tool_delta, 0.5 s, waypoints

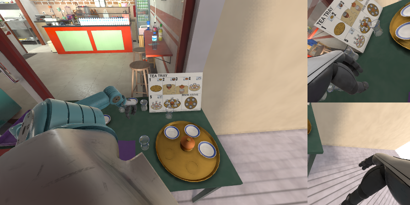R 446 462 -86, 0 100 0, 79 0 62, 96, tips 15 -12 123, 21 106 124, 4 106 125. L -144 538 479, -6 99 -13, -46 -14 -88, 29, tips 16 -25 124, 21 -69 126, 4 -69 125. Base. Head 52 42. Camera 673, 0 67 74, 100 0 0

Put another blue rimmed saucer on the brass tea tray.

R500500500500500500500 L327523524500501484499t500500500i500499500m500500500 B500500500
